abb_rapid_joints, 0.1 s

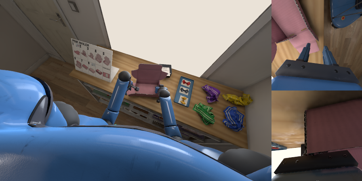R joints -17 2 89 -7 -49 10, 582 -82 28, 67 11 -73, -16 99 0, 13. L joints -8 1 114 -2 -112 73, 439 172 101, 7 2 -100, -91 41 -6, 44. Torso joints 757. Camera 91 16 824, 45 11 -88, 24 -97 0
T_ROB_R: MoveAbsJ [-17.0,2.3,89.2,-6.8,-49.2,10.0], vmax, fine, tool0;
T_ROB_R: g_MoveTo 13.4;
T_ROB_L: MoveAbsJ [-7.8,1.3,114.4,-1.6,-111.8,73.0], vmax, fine, tool0;
T_ROB_L: g_MoveTo 44.0;
Set_torso [757.2];

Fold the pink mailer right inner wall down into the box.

T_ROB_R: MoveAbsJ [-15.1,1.4,89.2,-4.7,-47.1,6.8], vmax, fine, tool0;
T_ROB_R: g_MoveTo 8.8;
T_ROB_L: MoveAbsJ [-10.1,-0.2,115.9,-1.5,-112.3,81.3], vmax, fine, tool0;
T_ROB_L: g_MoveTo 48.0;
